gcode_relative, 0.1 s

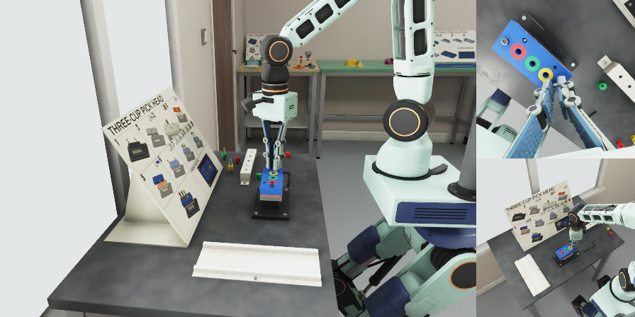R 375 59 952, 0 0 -100, 82 -58 0, 9. Camera 389 923 1314, 9 -92 -38, -100 -8 -2

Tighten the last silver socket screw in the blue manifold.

G91 G1 X0.0 Y0.0 Z0.0 A0.0 B0.0 C0.0 S22.8
